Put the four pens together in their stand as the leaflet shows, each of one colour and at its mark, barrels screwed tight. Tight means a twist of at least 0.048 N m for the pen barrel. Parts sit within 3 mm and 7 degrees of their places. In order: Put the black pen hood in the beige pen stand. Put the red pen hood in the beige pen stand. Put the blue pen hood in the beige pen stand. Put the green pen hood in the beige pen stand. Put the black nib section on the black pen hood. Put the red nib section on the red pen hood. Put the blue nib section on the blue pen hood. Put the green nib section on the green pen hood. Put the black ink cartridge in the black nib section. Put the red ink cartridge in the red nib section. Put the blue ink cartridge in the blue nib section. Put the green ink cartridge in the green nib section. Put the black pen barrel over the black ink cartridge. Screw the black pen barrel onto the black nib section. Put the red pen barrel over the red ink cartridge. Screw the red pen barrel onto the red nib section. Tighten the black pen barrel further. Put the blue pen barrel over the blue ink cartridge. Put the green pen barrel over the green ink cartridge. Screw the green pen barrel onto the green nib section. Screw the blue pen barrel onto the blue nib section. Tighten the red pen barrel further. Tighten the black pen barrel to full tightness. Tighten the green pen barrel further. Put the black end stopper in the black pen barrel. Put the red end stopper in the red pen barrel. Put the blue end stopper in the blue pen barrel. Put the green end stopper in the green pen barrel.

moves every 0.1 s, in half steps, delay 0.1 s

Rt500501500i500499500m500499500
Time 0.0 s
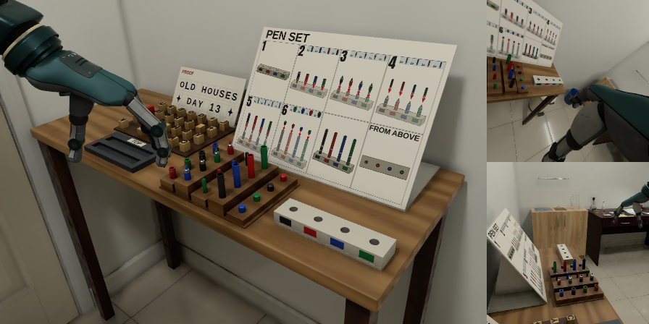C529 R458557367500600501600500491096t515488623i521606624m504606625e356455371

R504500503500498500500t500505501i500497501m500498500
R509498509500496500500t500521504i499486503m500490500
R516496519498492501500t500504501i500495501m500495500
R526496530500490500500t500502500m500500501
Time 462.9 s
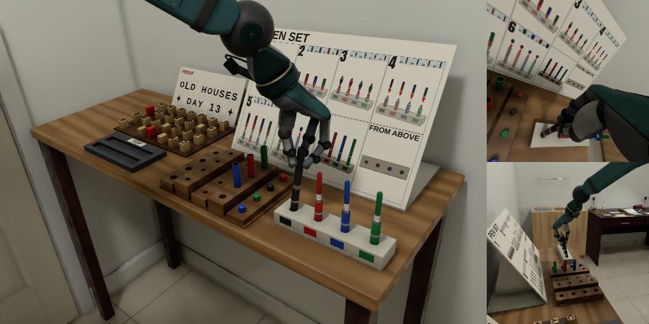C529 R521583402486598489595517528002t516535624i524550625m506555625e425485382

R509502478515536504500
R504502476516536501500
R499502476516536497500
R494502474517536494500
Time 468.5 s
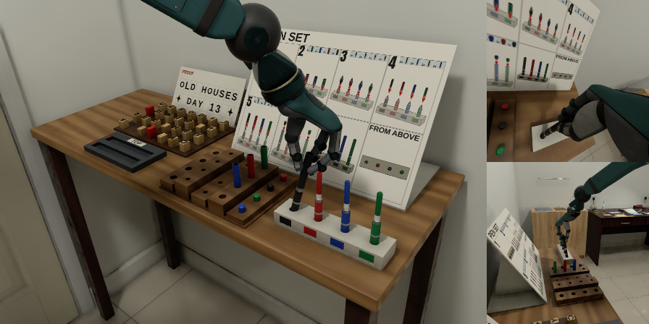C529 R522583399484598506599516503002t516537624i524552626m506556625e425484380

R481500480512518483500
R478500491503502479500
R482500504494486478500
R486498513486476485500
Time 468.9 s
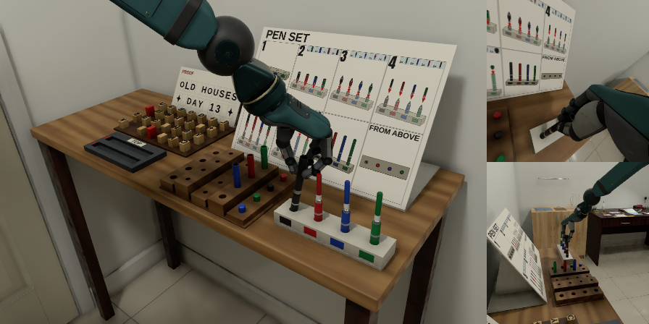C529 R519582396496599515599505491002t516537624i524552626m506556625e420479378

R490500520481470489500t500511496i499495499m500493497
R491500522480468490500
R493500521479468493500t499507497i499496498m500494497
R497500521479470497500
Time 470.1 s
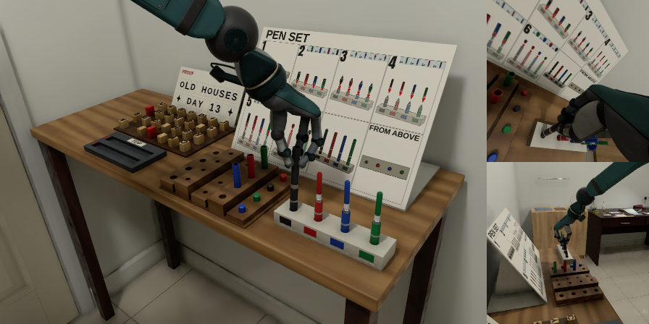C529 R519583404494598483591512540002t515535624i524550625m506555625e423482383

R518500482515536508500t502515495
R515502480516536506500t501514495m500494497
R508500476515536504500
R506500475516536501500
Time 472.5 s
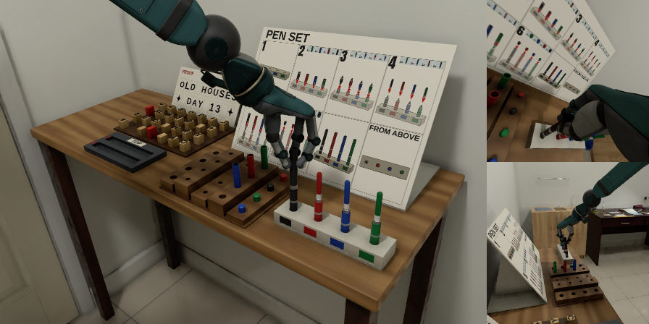C529 R517582403504599486592501538002t515537624i524552626m506556625e419478382

R522502500502508521500t501511496i499498499
R522500491509524518500t501514495
R522500485513532514500t501516495
R518500482515536508500t501515495
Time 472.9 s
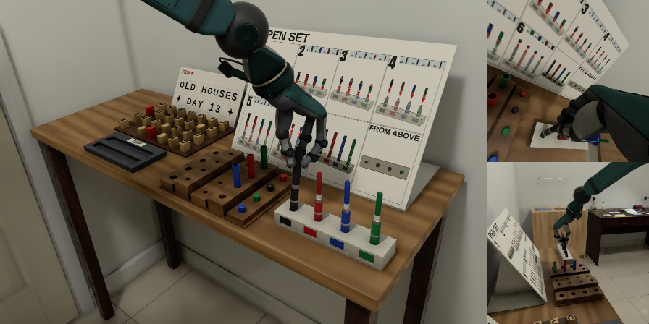C529 R520583404490598485592515535003t515535624i524550625m506555625e424484383

R515500480516536506500i499498499
R508500476515538504500m500495497
R506502475516538501500
R499502476516536497500
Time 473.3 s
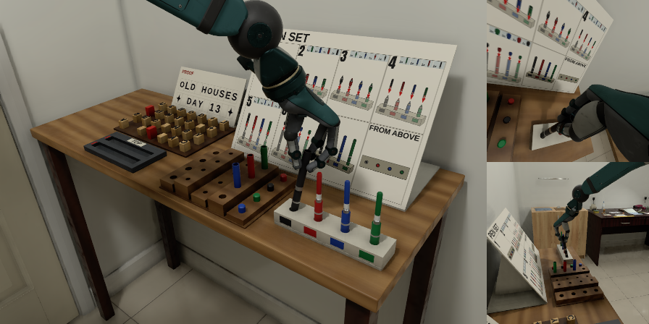C529 R522583400482598499598518513002t515536624i524551625m506556625e426485381

R492500475516534492500
R487500473516532488500
R481498480512518483500
R479498493503502479500
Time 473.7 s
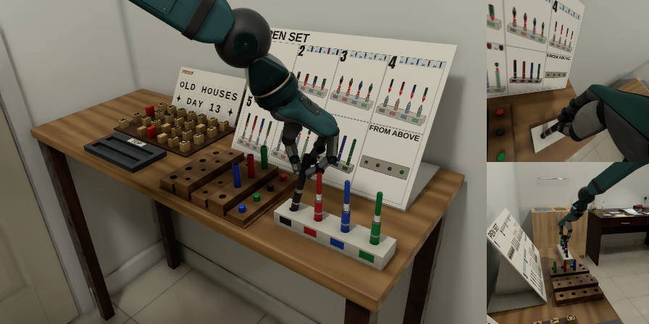C529 R520582396490598515599511491002t516537624i524552626m506556625e422480378

R482498504494486478500
R488498512486476485500
R492500520481470489500i499495498m500492497
R491500522480468490500
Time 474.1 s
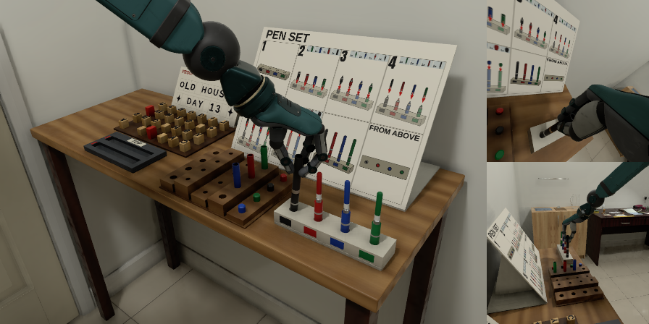C529 R518582397501599511600499499002t516538624i524552626m506557625e419477378

R493500523480468492500t500509497i499496499m500493497
R496500524479470497500t500508497i499497499
R501502524479470503500
R502502523478470506500
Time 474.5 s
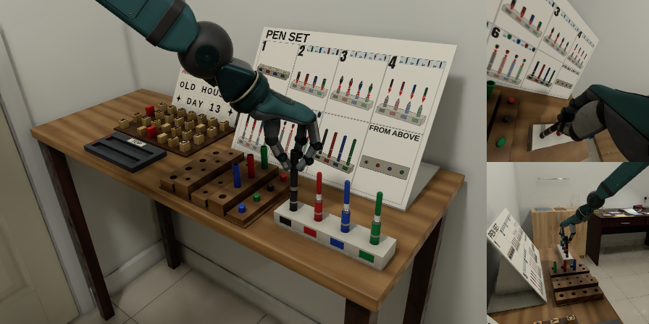C529 R517582401506600497597495522002t516538624i525552626m506557625e418477380

R503502521479470508500m499494497
R507502519483474511500
R516502510493492517500
R525502501502512523500t500511496
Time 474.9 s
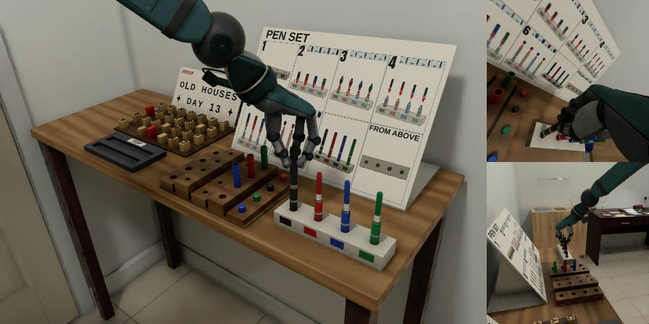C529 R517583404501598482590507543002t516536624i525551625m505556625e421481383

R527500491510526520500t500513496i499497499
R523500484513532514500t501515495
R517500481515536508500t501514495
R515500480514536506500
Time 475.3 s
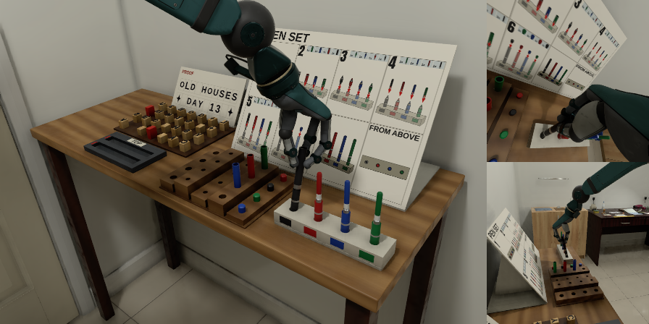C529 R521583403487598488594516530002t515536624i524550625m505555624e425484383

R509500478515536504500m500495498
R505502473516536501500
R498500474516536497500
R492502475516536492500
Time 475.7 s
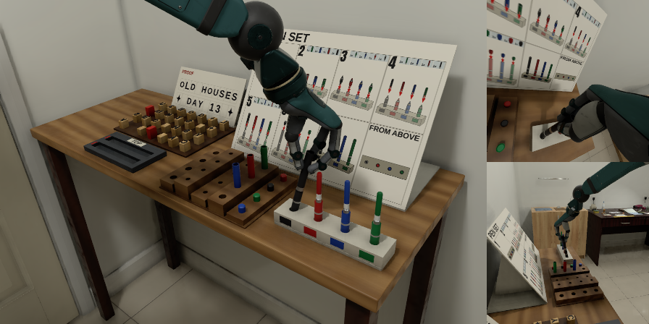C529 R522583399483598502598517508001t515537623i525551625m505556625e426485380

R483502475517530485500
R479502479513522480500
R480500492504502480500
R485500505491484482500
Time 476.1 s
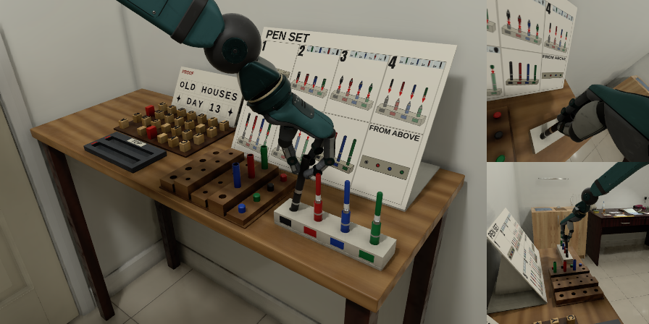C529 R520582396494598516599508489001t516538623i525551626m505556625e421480378

R489500514484472486500
R489500519481470489500
R491500522480470492500t500509497
R493500521479468493500t499507498i498497499m501495498
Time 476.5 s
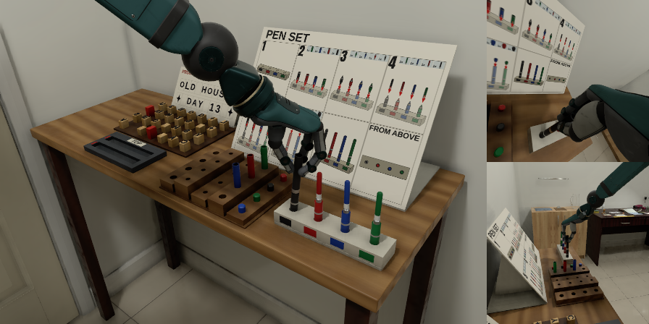C529 R518582397503600507600497505001t516538623i525552626m505556625e418477379

R495500522479468497500
R498500523479470502500
R502502523480470505500i499497499
R504504522479470508500
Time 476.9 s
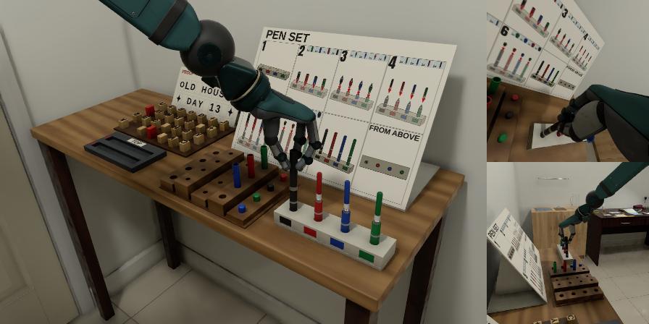C529 R517582402505599491595498530002t515537624i524552626m506556625e418478382

R511504517485478514500
R517504512492492520500
R522502500502510521500t500510497m500494497
R522502491509522518500t501513496
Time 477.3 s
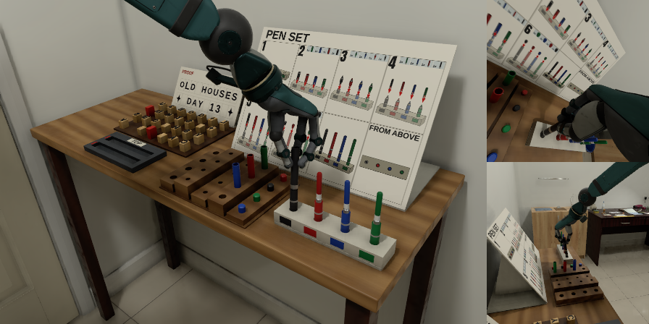C529 R518583404496598482590511541002t515536624i524551625m506555625e423482383

R516502492507518510500t501515495i499498499m499494497
hold
Rt501514495
hold
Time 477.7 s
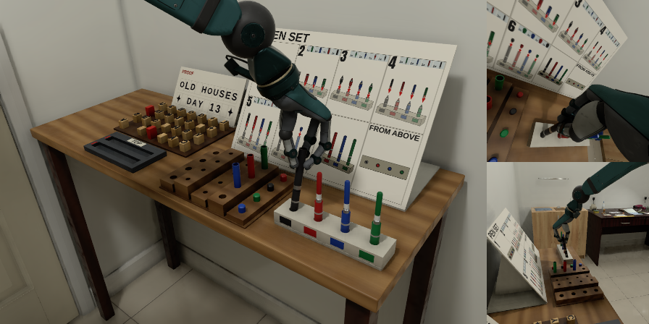C529 R520583403488598486593516533002t515536624i524550625m505555625e425484383

hold
R508502494506516504500
R513502485512530507500
R513502480516536506500
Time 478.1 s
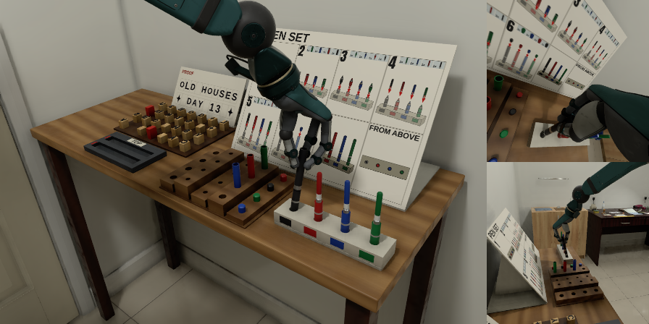C529 R521583402486598490595517527002t515536624i524551625m505555625e426485382

R508502480514534502500
R505502487510522502500
R503502492
hold
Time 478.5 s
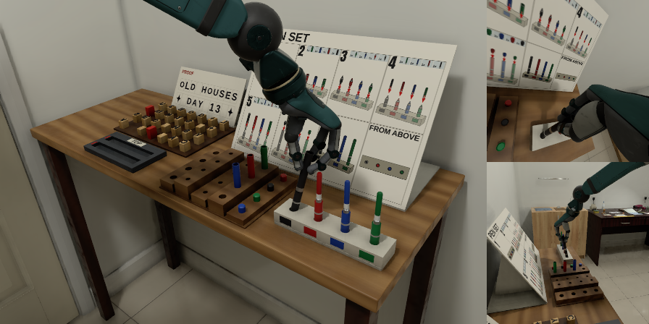C529 R522583400482598500598517511001t515537624i524551625m505556625e426485381

hold
hold
R501502488507516496500
R498500479513530496500
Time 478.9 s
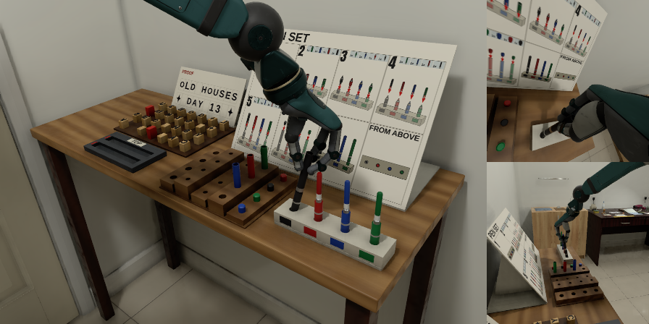C529 R522583399482598501598518510001t515537624i524551625m505556625e426485381

R491500473517534494500
R487502473517530489500
R482500482511518481500
R479500493503502479500
